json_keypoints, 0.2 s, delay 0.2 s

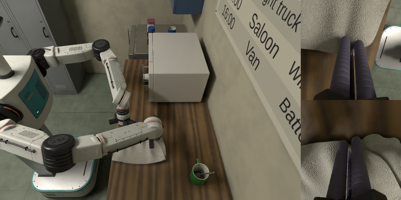R 727 -122 880, -7 34 -94, 84 53 13, 9. L 590 -126 907, 1 -34 -94, -92 -37 13, 11. Camera 725 -676 1842, 1 66 -75, 100 -1 0
{"right": {"points": [734.8, -162.9, 992.7, 714.4, -129.4, 878.4, 738.8, -114.0, 882.2]}, "left": {"points": [588.5, -85.0, 1019.4, 575.5, -132.0, 908.7, 603.8, -120.7, 904.8]}}

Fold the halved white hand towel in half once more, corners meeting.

{"right": {"points": [734.4, -162.8, 988.6, 715.3, -128.4, 874.5, 735.8, -115.4, 877.6]}, "left": {"points": [576.8, -83.2, 1023.9, 565.2, -129.3, 912.9, 589.7, -119.7, 909.5]}}
